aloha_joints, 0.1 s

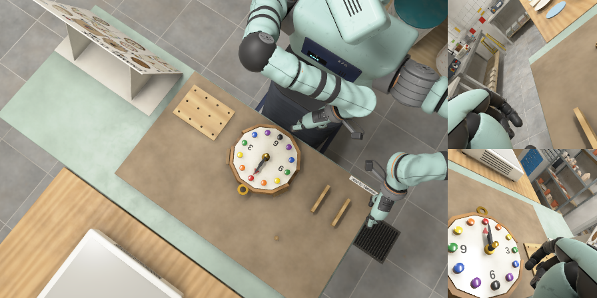R joints 136 18 -83 106 -122 135 -68, 327 59 174, 0 0 -100, 64 -77 0, 35, tips 12 7 93, 13 72 94, 5 37 62. L joints 139 108 -123 140 -137 84 -123, 423 333 143, 0 0 -100, -94 -33 0, 16, tips 14 -20 91, 14 -59 91, 5 -37 62. Torso joints 194. Base. Camera 753 43 1289, -21 -13 -97, -57 82 1
[2.423, 1.879, -2.154, 2.437, -2.400, 1.471, -2.155, 0.20, 0.014, -0.020, 0.091, 0.014, -0.059, 0.091, 0.005, -0.037, 0.062, 2.365, 0.313, -1.447, 1.851, -2.126, 2.349, -1.194, 0.43, 0.012, 0.007, 0.093, 0.013, 0.072, 0.094, 0.005, 0.037, 0.062, 0.194, 0.000, 0.000, 0.000]

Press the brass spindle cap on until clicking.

done
